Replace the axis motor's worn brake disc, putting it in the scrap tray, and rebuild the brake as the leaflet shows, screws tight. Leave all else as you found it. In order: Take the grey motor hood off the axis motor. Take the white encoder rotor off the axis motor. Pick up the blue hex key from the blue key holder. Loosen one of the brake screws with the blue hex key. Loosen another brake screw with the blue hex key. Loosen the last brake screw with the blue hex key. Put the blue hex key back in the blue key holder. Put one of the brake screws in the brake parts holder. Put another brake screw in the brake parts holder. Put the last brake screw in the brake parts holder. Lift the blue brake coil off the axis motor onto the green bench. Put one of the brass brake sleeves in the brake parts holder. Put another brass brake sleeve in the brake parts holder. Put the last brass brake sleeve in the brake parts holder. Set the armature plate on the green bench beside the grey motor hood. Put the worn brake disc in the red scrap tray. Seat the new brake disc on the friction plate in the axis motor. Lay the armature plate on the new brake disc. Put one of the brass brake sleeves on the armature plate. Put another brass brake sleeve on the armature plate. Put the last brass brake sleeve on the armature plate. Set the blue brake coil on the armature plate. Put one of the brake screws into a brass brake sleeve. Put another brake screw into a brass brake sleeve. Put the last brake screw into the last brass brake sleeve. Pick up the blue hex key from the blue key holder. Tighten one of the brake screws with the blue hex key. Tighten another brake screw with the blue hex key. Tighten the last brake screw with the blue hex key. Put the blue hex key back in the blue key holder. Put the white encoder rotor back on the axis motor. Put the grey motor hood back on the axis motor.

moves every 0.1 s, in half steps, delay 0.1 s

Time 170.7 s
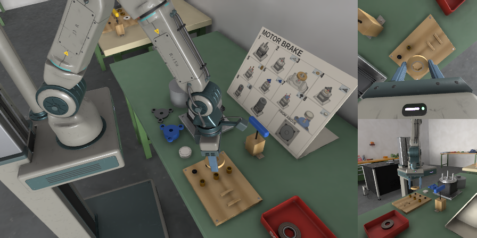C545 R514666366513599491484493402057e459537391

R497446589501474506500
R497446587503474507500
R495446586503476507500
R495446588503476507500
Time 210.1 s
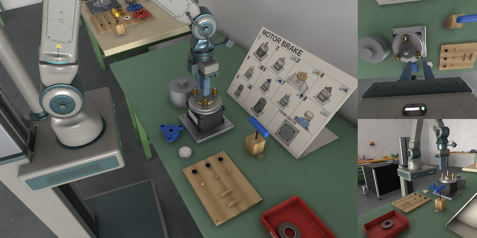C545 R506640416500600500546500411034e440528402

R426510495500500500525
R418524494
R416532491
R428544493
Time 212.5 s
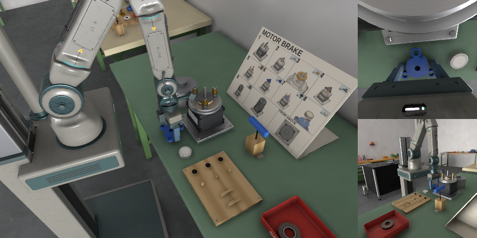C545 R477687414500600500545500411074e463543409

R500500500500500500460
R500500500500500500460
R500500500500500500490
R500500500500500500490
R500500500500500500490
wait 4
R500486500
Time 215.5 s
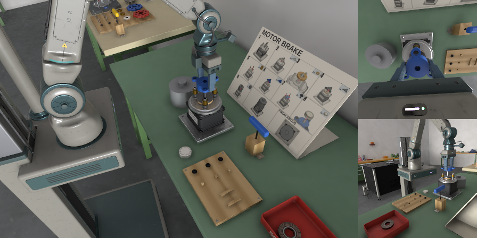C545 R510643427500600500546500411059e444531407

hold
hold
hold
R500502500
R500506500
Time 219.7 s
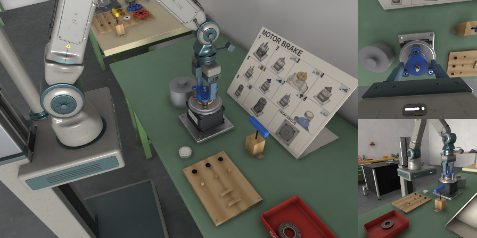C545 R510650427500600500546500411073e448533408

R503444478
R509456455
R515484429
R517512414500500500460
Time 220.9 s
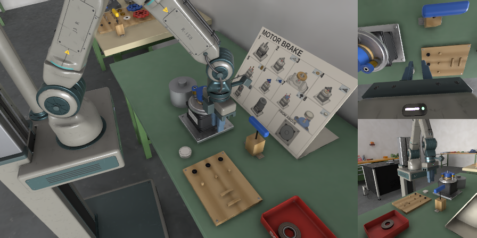C545 R517660389500600500546500411021e459538394

R506572458
R507560465
R504550474
R502540484500502500500
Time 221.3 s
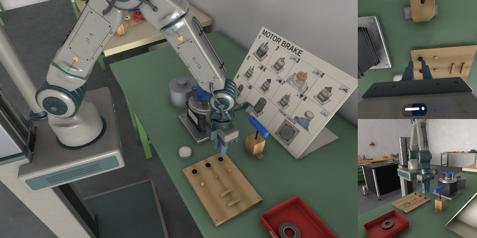C545 R519676380500600500546500411021e470546388

R501528494
R500518498
hold
R500502500
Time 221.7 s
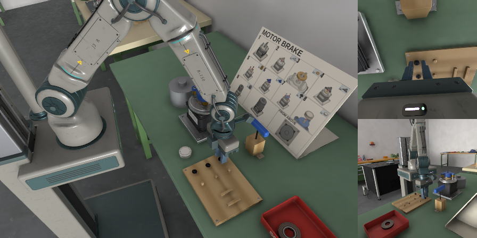C545 R519683378500600500546500411021e474551386

hold
hold
R500500500500500500479
hold
hold
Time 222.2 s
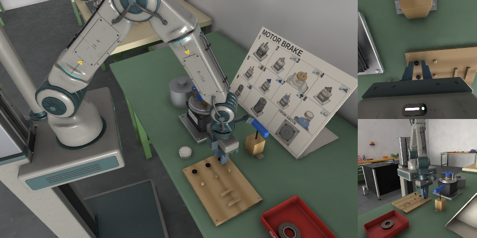C545 R519683378500600500545500411020e474551386

hold
hold
hold
R500480500
R499460504500492500500
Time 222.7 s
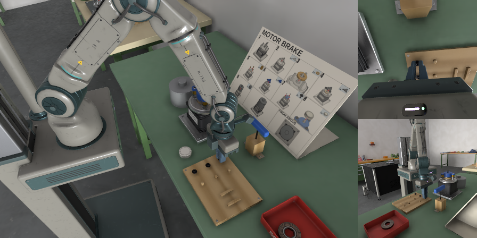C545 R519683378500600500545500411008e474551386

R500438524500456500500
R501426547500416500500
R498420564500398500500
R497420574500394500500
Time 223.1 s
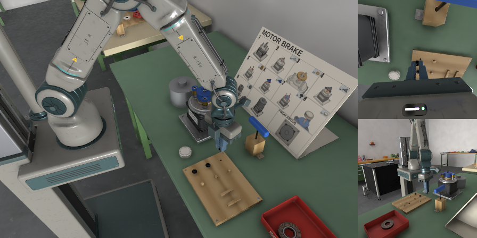C545 R520671383500600500572500430008e466544387

R499420577500394500500
R501420577502394500500e456470508
R501418577502396500500
R498420581502396500500
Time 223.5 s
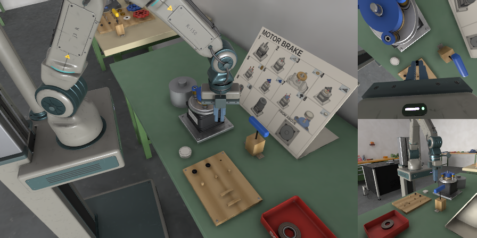C545 R519654399500600500600500503008e456536388

R498432583500394500500
R499446589502394500500
R499466589502394500500
R498486579502394498500
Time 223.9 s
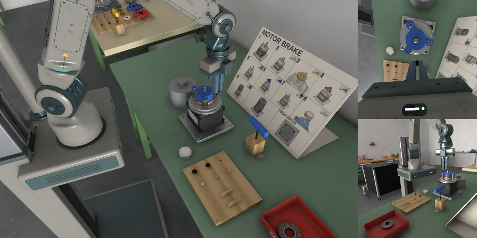C545 R518639418500600500568500574008e451533390

R500512557502396498500
R499532534502402500500
R500534516502438500500
R499524506
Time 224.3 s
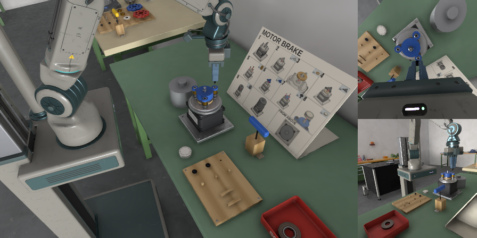C545 R518640430500600500496500600008e456536389

R498512500
hold
hold
hold
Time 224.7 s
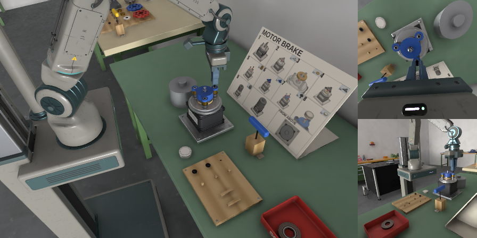C545 R518643431500600500487500599008e458537389

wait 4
R502502498
R502504498
R500508500
R498512500
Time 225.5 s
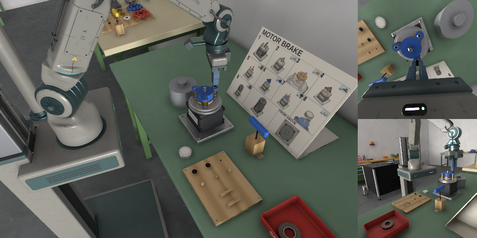C545 R518644431500600500487500599008e458537389

R500512500
R500512500
R500508500
R500504502
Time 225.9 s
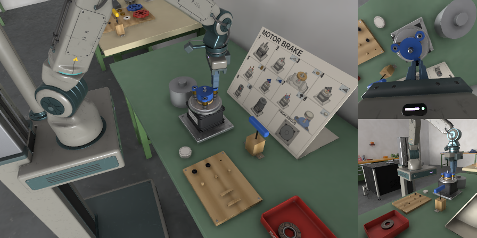C545 R518646431500600501487499599008e459538389

R500500500
hold
hold
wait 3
R500502500498546500500
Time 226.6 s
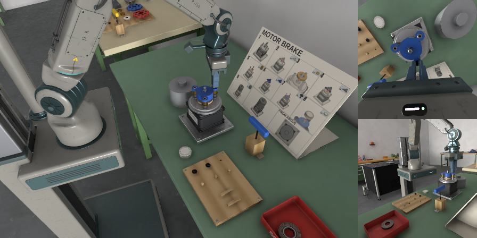C545 R518646431500600500487500599008e460538389

R500504500498594500500
R500506500498610502500
R500506500498612502500
R500506502498612502500
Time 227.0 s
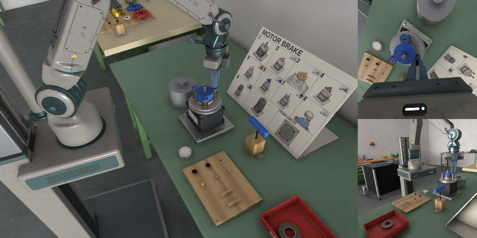C545 R518646431500600500550500587008e458537393

R500506502500612500500
R500506502500612500500
R500506502500612502500
R500506500500612502500
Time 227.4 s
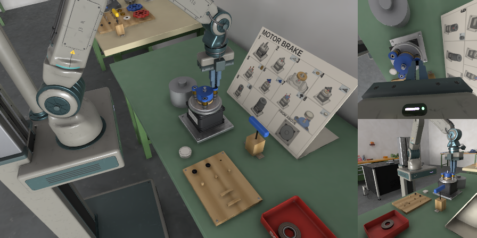C545 R518646431500600500598500520008e455536400

R500506500498612502500
R500506502498612502500
R500506502500612500500
R500506502500612500500
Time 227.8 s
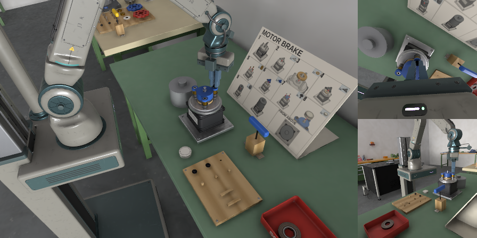C545 R518646431500600500580500440008e453535405

R500506500500612502500
R500506500500614502500
R500506500498614500500
R500506500498612500500
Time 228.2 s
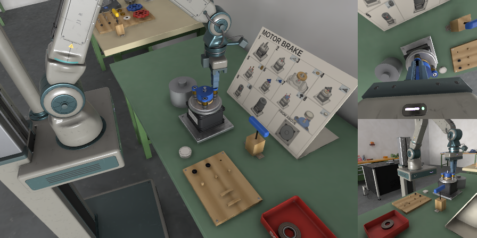C545 R518646431500600500508500400008e451535411

R500506500500612500500
R500506500500612500500
R500504500500612500500
R500504500500612500500
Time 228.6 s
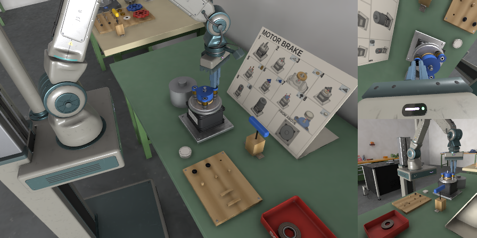C545 R518646431500600500431500427008e449536417

R500504500500612500500
R500504500500612500500
R500504500498612500500
R500504498498614500500
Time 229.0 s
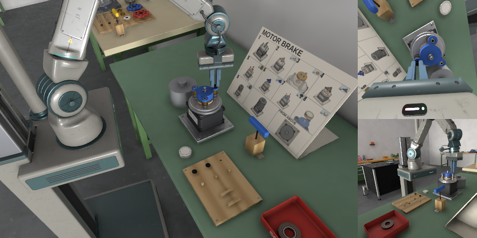C545 R518646431500600500400500503008e447537423

R500504498500614500500
R500504498500612500500
R500504498498604500500
R500504498498566500500
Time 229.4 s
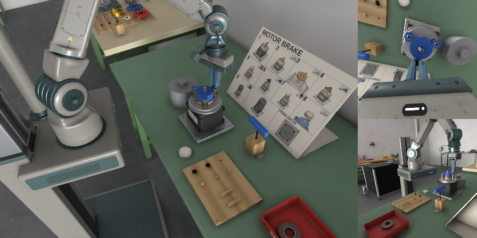C545 R518646431500600501435499576008e446539430

hold
hold
hold
R500500500500500500500
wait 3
R500500500500500500513
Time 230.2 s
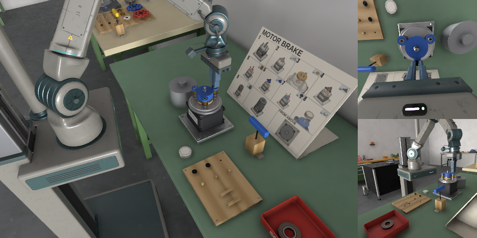C545 R518646431500600500451500587008e445541433

hold
hold
hold
R500498500
R500490498
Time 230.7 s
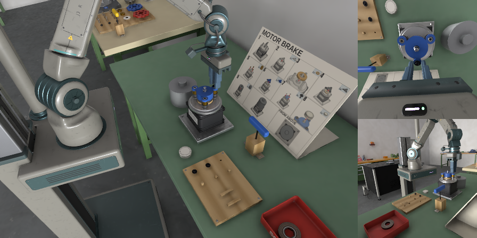C545 R518646431500600500451500587021e445541433

R499478494500484500500
R497464481500444500500
R494466459500410500500
R489486428500398500500
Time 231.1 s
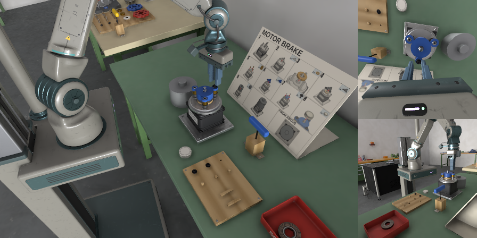C545 R517641429500600500429500571021e443538429

R484510405500398502500
R483524396500398502500
R482538402500396500500
R483558412500396500500
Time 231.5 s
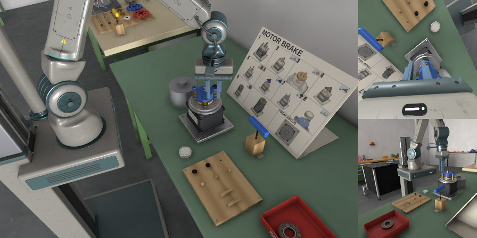C545 R514644408500600500400500501021e444533415

R486574421500396502500
R487580425500398502500
R487580425502398500500
R485578427502396500500
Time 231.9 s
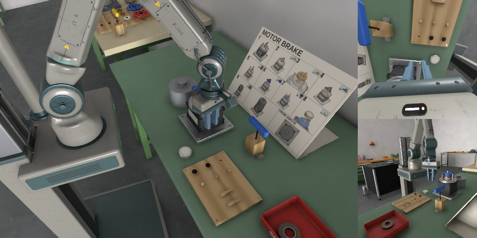C545 R511660391500600500428500431021e453535404

R488574429500396500500
R489566438500396500500
R489556450500396500500
R493548465500398498500
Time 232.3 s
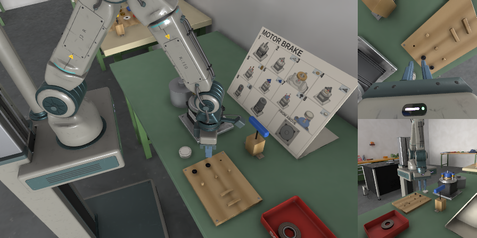C545 R509675377499600500498500400021e464542389

R497540479502414498500
R497528491500452500500
R498516498
R500508502
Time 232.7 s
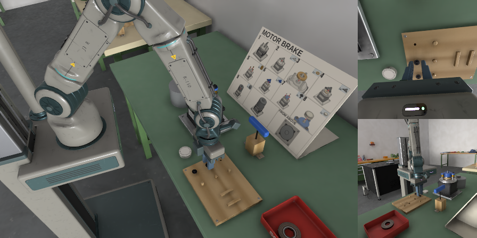C545 R508683372500600500546500411021e469547378

hold
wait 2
R500498500
hold
hold
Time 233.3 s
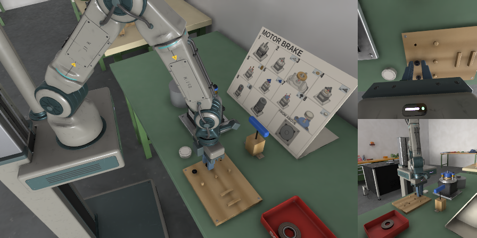C545 R508683372500600500546500411021e469547378

R500500500500500500479
hold
hold
hold
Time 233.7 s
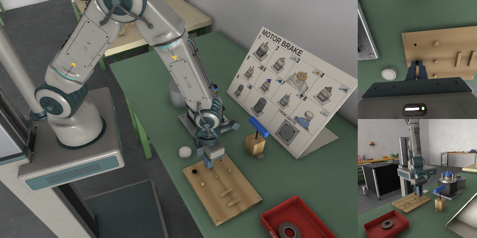C545 R508683372500600500546500411008e469547378

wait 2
R500480500
R499460504500494500500
R496442524502460500500
R495434546502424500500
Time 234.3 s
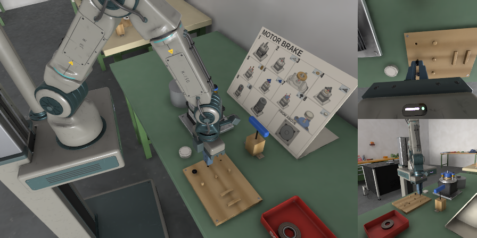C545 R508678373500600500551500414008e466544379

R493428562500410500500
R491428571500406500500
R491428575500406500500
R491430573502406500500
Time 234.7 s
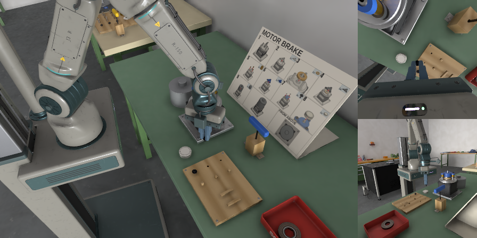C545 R506662387500600499594500465008e455536380

R491430575502406500500
R493430576502406500500
R493430576500406500500
R491432575500406500500e464482521
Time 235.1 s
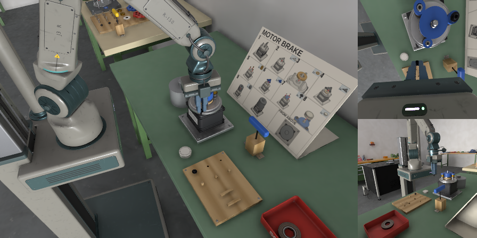C545 R504647403500600500594500535008e444530383

R489448585502406500500e479490521
R488468591502406500500
R489486585502406500500
R491496573502406500500
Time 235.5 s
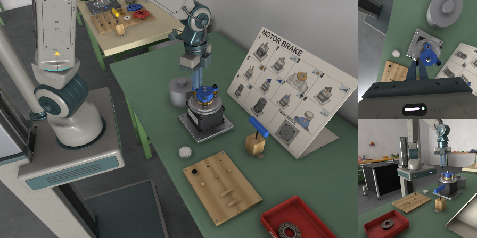C545 R502637422500600499548501588008e439528387

R494516552502406498500
R498532530502412498500
R498532512502446500500
R500524502500482500500
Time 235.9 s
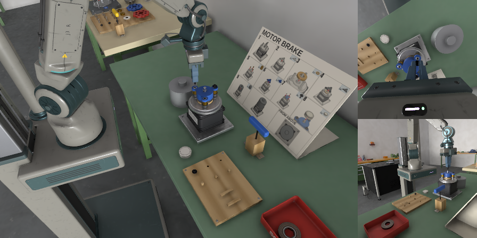C545 R501641432500600500484500599008e446530386

R498512500
hold
hold
hold
hold
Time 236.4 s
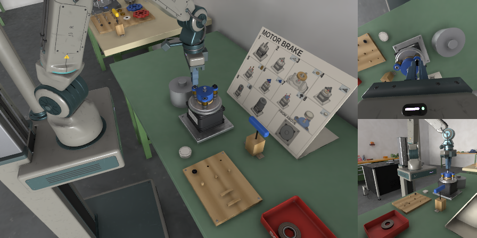C545 R500643432500600500481500598008e448532386

R500502500
hold
R500506500
R500510500
R500512500
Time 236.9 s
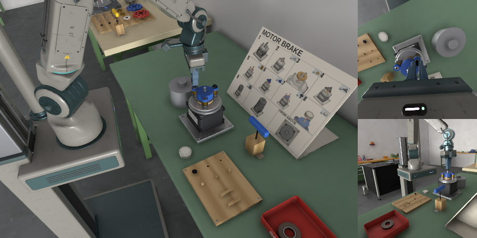C545 R500644432500600500481500598008e449532386

R500512500
R500510500
R500506500
R500500500
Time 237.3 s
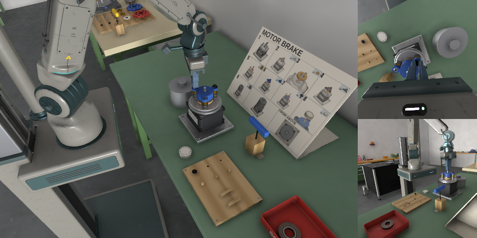C545 R501647432500600500481500598008e450533386

hold
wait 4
R500502500500546500500
R500504500500592502500
R500504500500610502500
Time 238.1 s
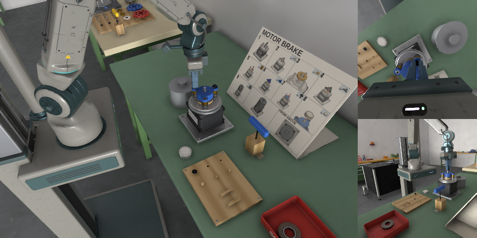C545 R501647432500600500504500600008e450532387

R500504500500612502500
R500504500498612502500
R500504500498614502500
R500504500498614500500
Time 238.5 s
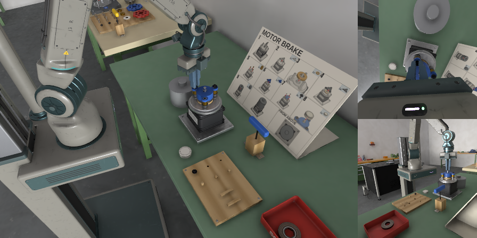C545 R500646432500600500577500564008e447531393

R500504500498612500500
R500504500500612502500
R500504500500612502500
R500504500500612502500
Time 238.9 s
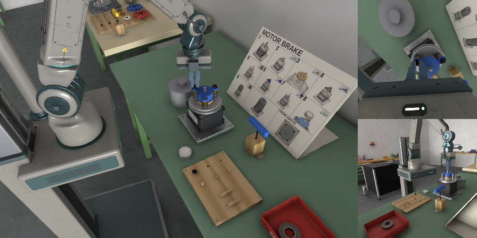C545 R500646432500600500599500485008e445530398

R500504500498614502500
R500504500498614502500
R500504500500612500500
R500504500500612500500
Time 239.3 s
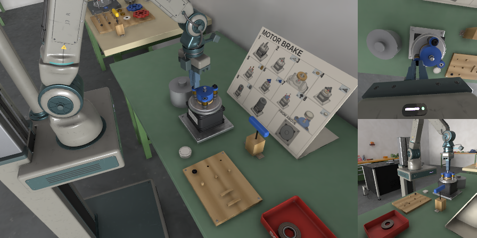C545 R500646432500600500554500416008e443530402

R500504500500612502500
R500504500500612502500
R500504500498614500500
R500504500498614500500
